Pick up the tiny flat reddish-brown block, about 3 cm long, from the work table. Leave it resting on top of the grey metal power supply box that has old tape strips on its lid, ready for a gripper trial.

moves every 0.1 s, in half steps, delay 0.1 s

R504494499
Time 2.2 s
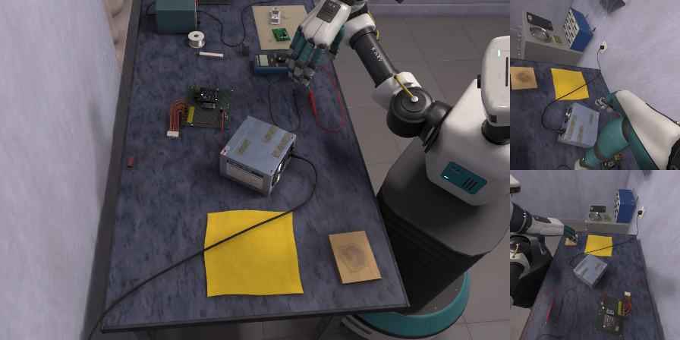C553 R548640432500600500435500424096t515488623i521606624m504606625r487607622l472604602e576650504

Rm500498500
Ri498500500m500481499r500489501l500498501
Ri496500500m500456485r500458494l502476507
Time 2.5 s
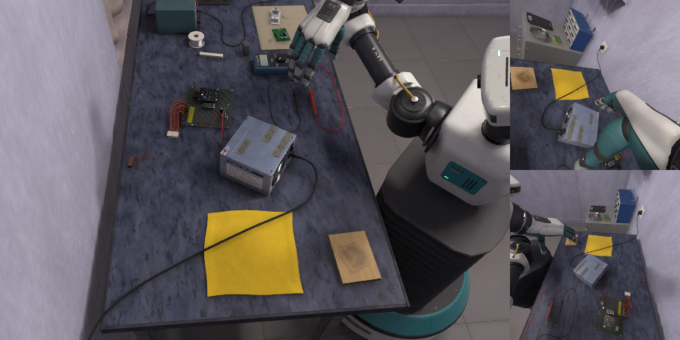C553 R548640432500600500435500424096t515488623i521606624m504605625r487606622l472604602e576650504

Ri495500500m502444462r502436467l506446496
Rm502458456r503448447l507438468
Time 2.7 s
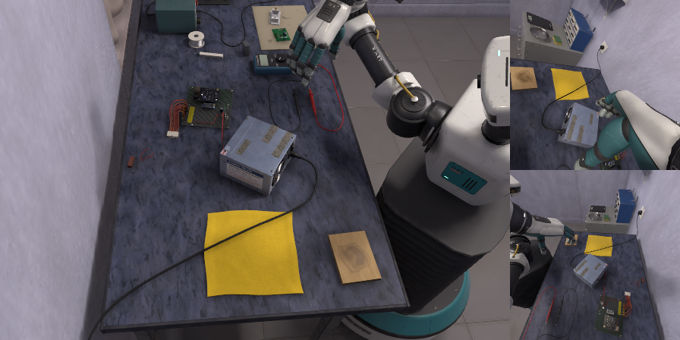C553 R548640432500600500435500424086t515488623i518605624m504573618r487579621l473590608e576650504

Ri498500500m502481468r502475456l504461454
Rl502488462
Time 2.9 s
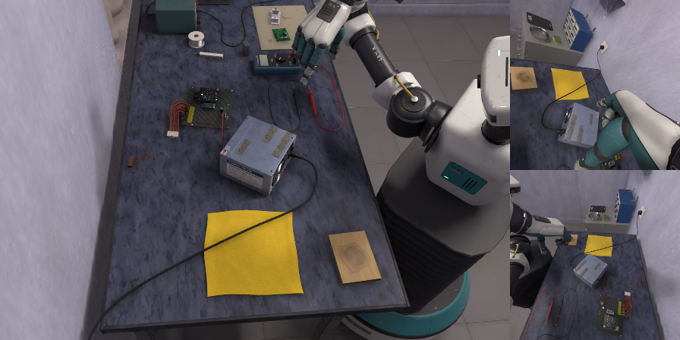C553 R548640432500600500435500424072t515488623i516604624m506545586r490540581l478542588e576650504

Rm500499494
Rt500501500i499499500m500500495r500501495l501501494
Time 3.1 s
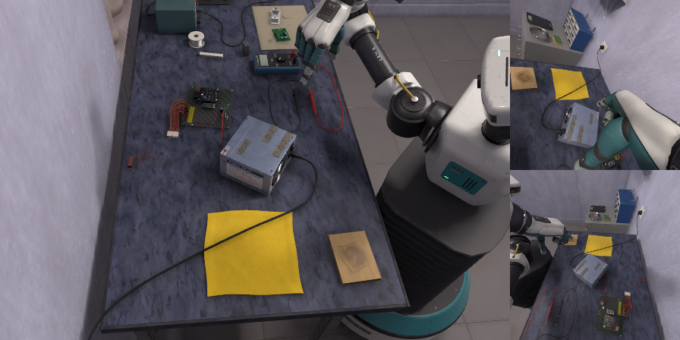C553 R548640432500600500435500424071t515488623i516605624m506543579r490539571l478539563e576650504

R487496494502504498500t500504501i500496501
R462500485505512497500t500516504i500484504m500500497r500501496l500500497
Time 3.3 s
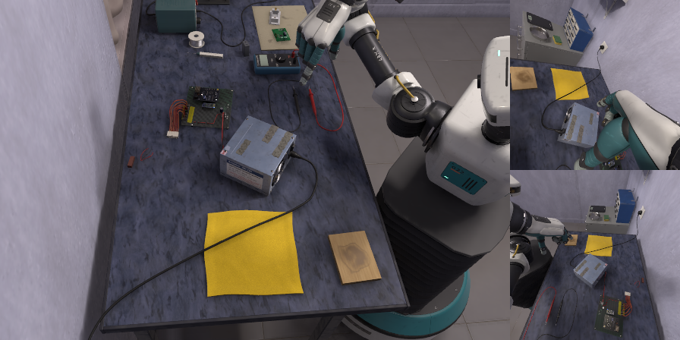C553 R548640432500600500435500424070t515489623i515604624m506543575r490540568l479539560e576650504

R437508477509520495500t500508502i500493502m500500499l500499500
R419512474509524495500t500512502i500488502m500500498r500500497l500500499
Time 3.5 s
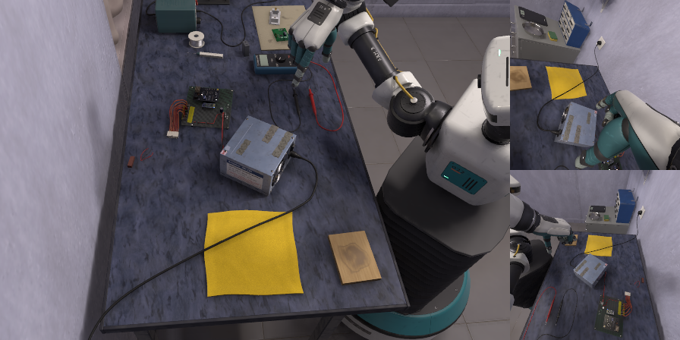C553 R542641430502600502431503428059t515496625i515596626m506543574r490540566l479539559e574648503

R411518472509526495500t500498498i500501498m500500501r501500500l500500501
R407524474509528495500t500499498i500500498r500500501
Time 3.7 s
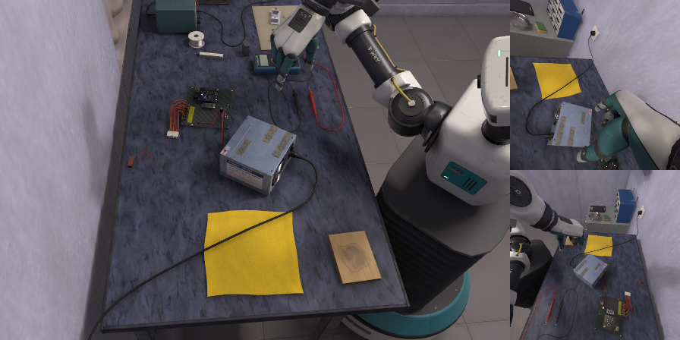C553 R532644427505600506424507435051t515501626i515591627m506544573r490540565l479539559e570645500

R406528478509528497500t500502498r500500501
R406532482508528499500i500496498
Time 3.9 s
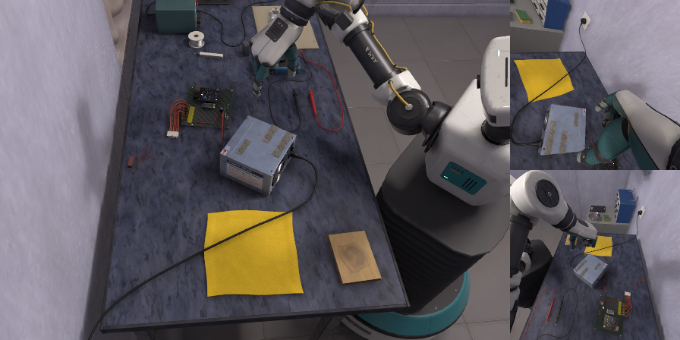C553 R522647424508599509418512444054t515499624i515593625m506543574r490540566l478539559e567642496

R407536484506528501500t500505498i500494495
R407538486504528501500t500506494i500493493
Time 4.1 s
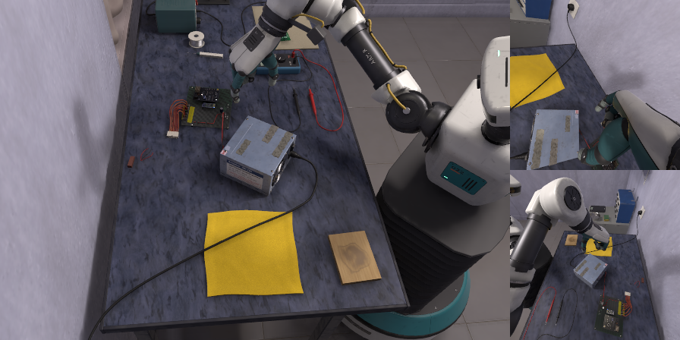C553 R511651423510599511413514453049t515503624i515590624m506543574r490540566l478539559e563639492

R411542489504528503500t500505493i500495492
R412544493504526503500t500504493i500495491
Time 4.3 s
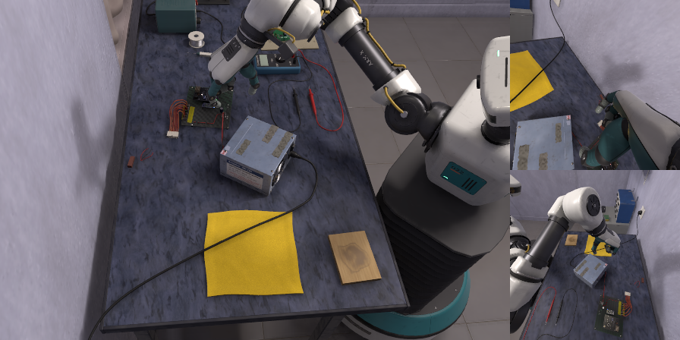C553 R501656421512599511409515462042t516507621i515585619m506543574r490540566l478539559e560637489

R411548497501526504500t500505491i500496492
R413550499501526506500t500506491i500495492
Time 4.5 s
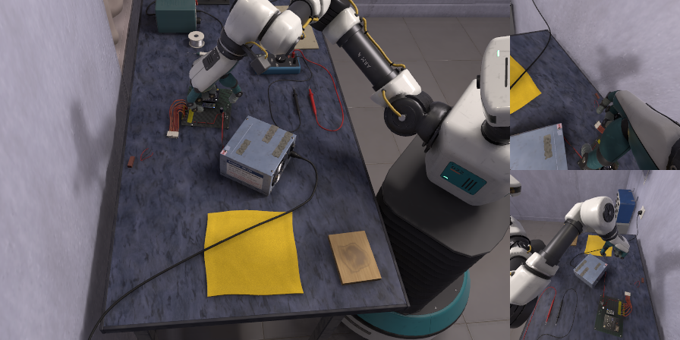C553 R491662421513599511405516472038t516510616i516582614m506543574r490540566l478539559e557635485

R417556500499524506500t500508496i500499500
R418556502499524508500t500507499i501493498m500500498r500500499l501500499
